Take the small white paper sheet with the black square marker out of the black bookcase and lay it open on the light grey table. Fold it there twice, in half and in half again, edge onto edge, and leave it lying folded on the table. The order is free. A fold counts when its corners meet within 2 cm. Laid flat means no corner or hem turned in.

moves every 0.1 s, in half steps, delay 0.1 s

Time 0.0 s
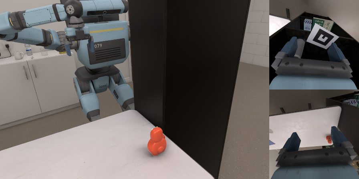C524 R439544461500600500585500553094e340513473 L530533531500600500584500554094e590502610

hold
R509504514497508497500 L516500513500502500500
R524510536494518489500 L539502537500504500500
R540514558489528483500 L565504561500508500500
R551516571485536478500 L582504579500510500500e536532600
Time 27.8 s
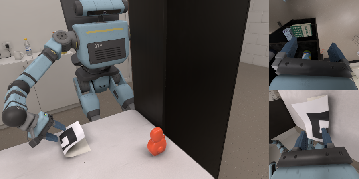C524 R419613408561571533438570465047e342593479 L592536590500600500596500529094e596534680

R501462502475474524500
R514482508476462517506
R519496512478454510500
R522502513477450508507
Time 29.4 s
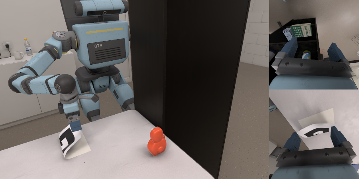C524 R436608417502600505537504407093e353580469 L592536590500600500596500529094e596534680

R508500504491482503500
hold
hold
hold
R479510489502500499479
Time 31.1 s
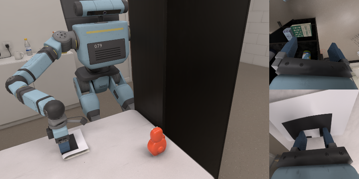C524 R420633408500600500549500413051e345585474 L592536590500600500596500529094e596534680

R500480500500500500503
R500466500
R503458501500500500535
R508456504
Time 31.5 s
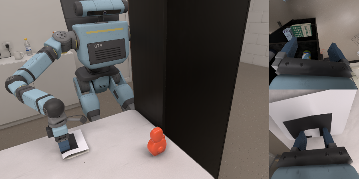C524 R420629408501600500549500413052e344584473 L592536590500600500596500529094e596534680

R514460508500500500520
R516468509
R514474508
R508486504
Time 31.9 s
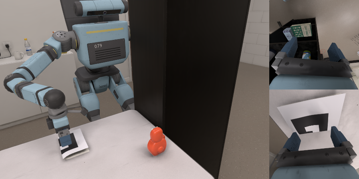C524 R423621409500600500549500413094e345581472 L592536590500600500596500529094e596534680

R503496501
hold
hold
hold
R493520498
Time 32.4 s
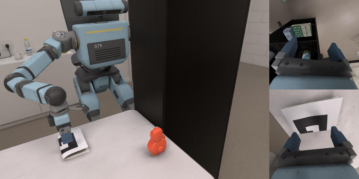C524 R424619410501600500549500413094e345580472 L592536590500600500596500529094e596534680

R487538494
R487550494501502502500
R490548495
R495542498
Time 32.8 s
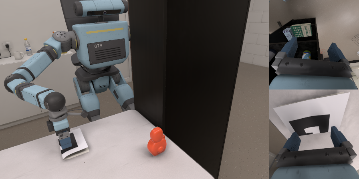C524 R422626409500600500548500412094e345582473 L592536590500600500596500529094e596534680

R497532499
R500522500
R500514500
hold
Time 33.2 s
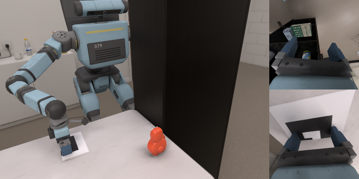C524 R421633409500600500548500412094e345585473 L592536590500600500596500529094e596534680

hold
hold
R498506501500500500490
R498506501500500500490
R500506500500500500490
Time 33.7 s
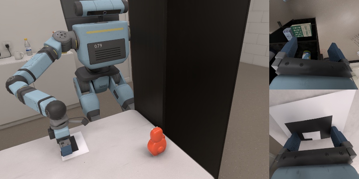C524 R421633408500600500548500412094e345585474 L592536590500600500596500529094e596534680

R500506500500500500490
R500506500500500500490
R500506500500500500490
R500506500500500500490
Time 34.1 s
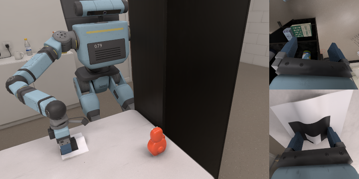C524 R421633409500600500548500412074e345585474 L592536590500600500596500529094e596534680

hold
R498506501500500500497
hold
R500504500500500500496
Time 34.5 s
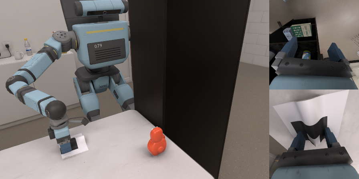C524 R421633409500600500548500412061e345585474 L592536590500600500596500529094e596534680

R500498500
R500492500500500500496
R498490501
R500486500500500500494
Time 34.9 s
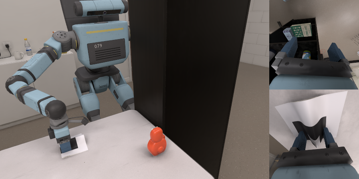C524 R421633409500600500548500412054e345584473 L592536590500600500596500529094e596534680

R499484498
R499484498500500500494
R500484500
R501482502500500500490
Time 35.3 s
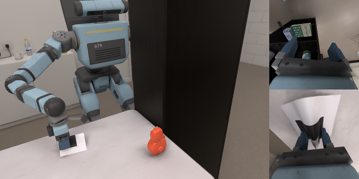C524 R421629408500600500548500412042e344583473 L592536590500600500596500529094e596534680

R500482500500500500490e503504501
R500484500500500500490e503504501
R502486499500500500490e501496497
R500488500500500500495
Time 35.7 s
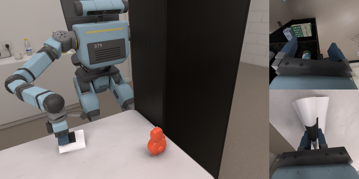C524 R421626409500600500548500412022e344583473 L592536590500600500596500529094e596534680

hold
R500500500
R500500500500500500492
R500500500500500500492
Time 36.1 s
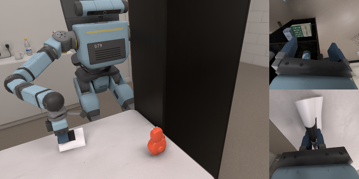C524 R421624409500600500548500412017e344582473 L592536590500600500596500529094e596534680

R500500500500500500495
hold
hold
hold
R501486497496500499500
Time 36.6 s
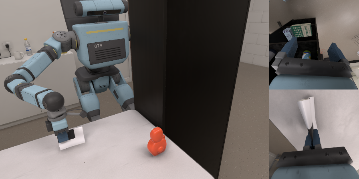C524 R421624409500600500548500412002e344582473 L592536590500600500596500529094e596534680

R503472497490500495500
R504472492478500487500
R505482490466500483500
R506492487458500479500
